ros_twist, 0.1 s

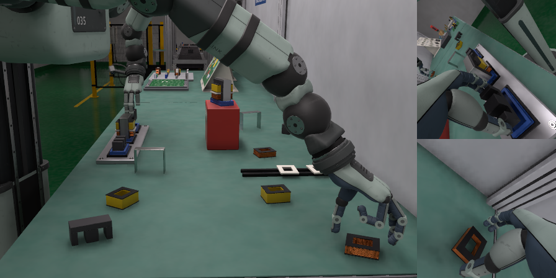R 672 -190 35, 0 0 -100, 99 -14 0, 70, tips 13 -2 105, 20 81 105, 5 81 106, -8 34 56. L 33 421 73, 1 -1 -100, -27 96 -1, 60, tips 13 -1 106, 20 -73 106, 5 -74 105, -9 -36 47. Base. Camera 568 -831 342, -21 94 -26, 98 22 1

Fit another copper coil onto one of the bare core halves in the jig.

right_twist: {linear: {x: 0.000, y: 0.000, z: 0.000}, angular: {x: 0.00, y: 0.00, z: 0.00}}
right_gripper: {position: 0.070}
right_thumb: {thumb_x: 0.000, thumb_y: 0.000, thumb_z: 0.000}
right_index: {index_x: 0.000, index_y: 0.000, index_z: 0.000}
right_middle: {middle_x: 0.000, middle_y: 0.000, middle_z: 0.000}
right_ring: {ring_x: 0.000, ring_y: 0.000, ring_z: 0.000}
left_twist: {linear: {x: 0.005, y: -0.001, z: -0.022}, angular: {x: 0.00, y: 0.00, z: 0.00}}
left_gripper: {position: 0.045}
left_thumb: {thumb_x: 0.000, thumb_y: 0.000, thumb_z: 0.000}
left_index: {index_x: 0.000, index_y: 0.000, index_z: 0.000}
left_middle: {middle_x: 0.000, middle_y: 0.000, middle_z: 0.000}
left_ring: {ring_x: 0.000, ring_y: 0.000, ring_z: 0.000}
cmd_vel: {linear: {x: 0.000, y: 0.000}, angular: {z: 0.00}}
